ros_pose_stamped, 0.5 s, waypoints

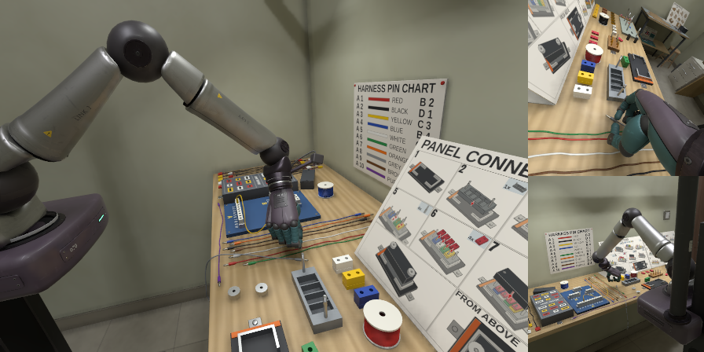R 613 -14 36, 21 -4 -98, -38 -93 -5, 0, tips 18 34 106, 19 55 107, 6 43 74, -10 40 65, -22 39 59. Base. Camera 482 -495 405, 13 93 -35, 98 -18 -12
pose: {position: {x: 0.6134, y: -0.0144, z: 0.0359}, orientation: {x: -0.975, y: 0.193, z: -0.109, w: 0.003}}
gripper: {position: 0.0002}
thumb: {thumb_x: 0.0176, thumb_y: 0.0341, thumb_z: 0.1056}
index: {index_x: 0.0188, index_y: 0.0553, index_z: 0.1068}
middle: {middle_x: 0.0061, middle_y: 0.0432, middle_z: 0.0738}
ring: {ring_x: -0.0096, ring_y: 0.0400, ring_z: 0.0654}
little: {little_x: -0.0216, little_y: 0.0393, little_z: 0.0592}
base: {forward: 0.0000, left: 0.0000, turn_left: 0.000}

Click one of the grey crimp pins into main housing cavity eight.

pose: {position: {x: 0.6056, y: -0.0336, z: 0.0283}, orientation: {x: -0.961, y: 0.255, z: -0.108, w: -0.026}}
gripper: {position: 0.0039}
thumb: {thumb_x: 0.0174, thumb_y: 0.0334, thumb_z: 0.1061}
index: {index_x: 0.0179, index_y: 0.0607, index_z: 0.1079}
middle: {middle_x: 0.0061, middle_y: 0.0437, middle_z: 0.0740}
ring: {ring_x: -0.0096, ring_y: 0.0399, ring_z: 0.0655}
little: {little_x: -0.0206, little_y: 0.0393, little_z: 0.0592}
